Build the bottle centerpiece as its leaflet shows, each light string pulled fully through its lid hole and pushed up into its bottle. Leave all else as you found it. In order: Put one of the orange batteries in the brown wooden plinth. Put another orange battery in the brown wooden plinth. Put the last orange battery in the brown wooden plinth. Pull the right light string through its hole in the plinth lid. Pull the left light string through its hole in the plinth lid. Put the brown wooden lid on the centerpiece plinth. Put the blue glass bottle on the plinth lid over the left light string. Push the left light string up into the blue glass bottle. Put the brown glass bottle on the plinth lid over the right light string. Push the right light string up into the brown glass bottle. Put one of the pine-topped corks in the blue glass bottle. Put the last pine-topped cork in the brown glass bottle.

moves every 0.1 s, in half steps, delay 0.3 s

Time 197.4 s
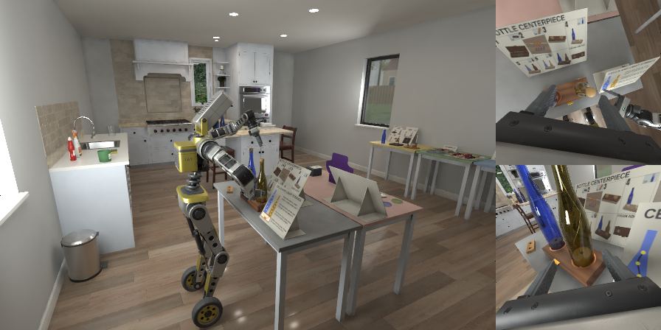C515 R514654647529529591595500470086e492593541 L521580687541591496491499400079e464562744

hold
hold
hold
hold
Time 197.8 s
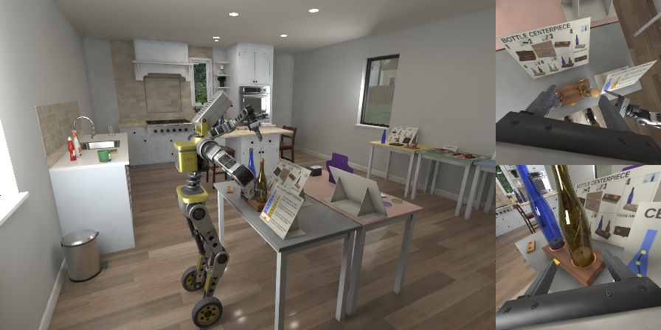C515 R514654647529529591595500470086e492593541 L521576690541591496491499400079e462559746

hold
hold
hold
hold
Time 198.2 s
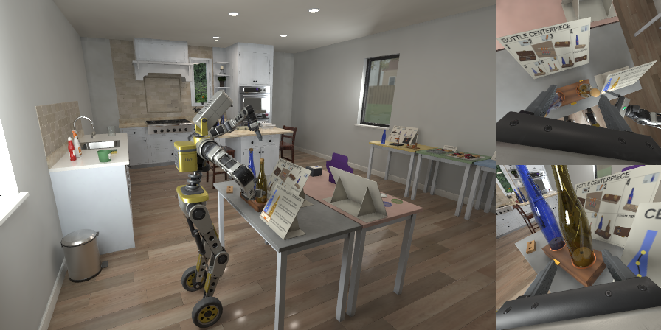C515 R514654647529529591595500470086e492593541 L521576690541591496491500400079e463559746

hold
hold
hold
hold
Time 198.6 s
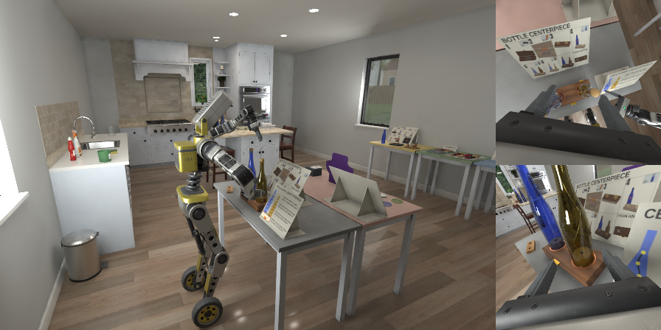C515 R514654647529529591595500470086e492593541 L521576690541591496491500400079e463559746

done
